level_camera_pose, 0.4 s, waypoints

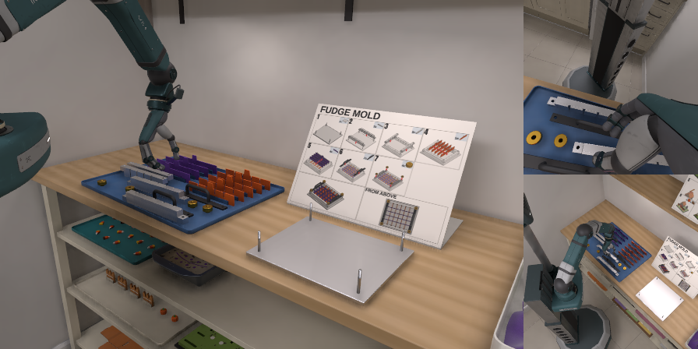R -257 333 1084, 46 89 3, -78 41 -48, 34, tips 15 23 124, 24 71 125, 6 72 125. Base. Camera 1309, 0 33 95, 100 0 0
R436583521546589503422541452034t500500500i500500500m500500500 B500500500

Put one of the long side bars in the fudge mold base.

R421587530532595506440525424019t501507499i500495500m500495500
